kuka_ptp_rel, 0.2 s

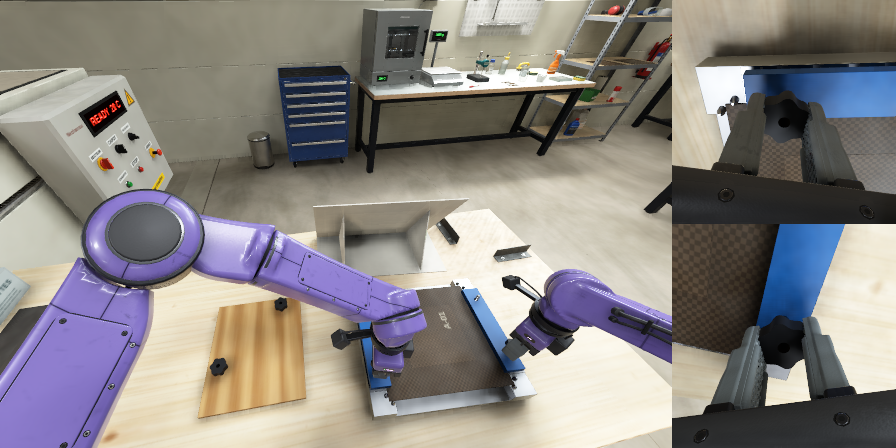R joints 51 104 114 129 -67 -86 -157, 342 -415 94, 1 1 -100, 48 -88 0, 31. L joints 117 -9 62 101 97 66 158, 328 -110 94, 0 0 -100, 99 -16 0, 31. Torso joints 807. Base. Camera 134 -5 670, 74 -4 -67, -6 -100 0

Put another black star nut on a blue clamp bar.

R: PTP_REL {A1 0.04, A2 0.05, A3 -0.03, A4 0.06, A5 -0.01, A6 0.02, A7 0.01}
R: GRIP(0.0)
L: PTP_REL {A1 -0.07, A2 -0.08, A3 -0.06, A4 0.04, A5 -0.09, A6 -0.12, A7 0.19}
L: GRIP(0.2)
